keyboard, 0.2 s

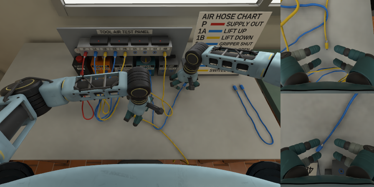R 209 584 380, 0 100 0, -100 0 0, 28, tips 19 -22 109, 19 22 109, -19 22 109, -19 -22 109. L -4 536 217, 0 100 -1, -50 -1 -86, 28, tips 19 22 109, 19 -22 109, -19 -22 109, -19 22 109. Base. Head 0 60. Camera 613, 0 86 50, 100 0 0

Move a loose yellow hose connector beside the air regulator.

L> d1 f23 s2 q1
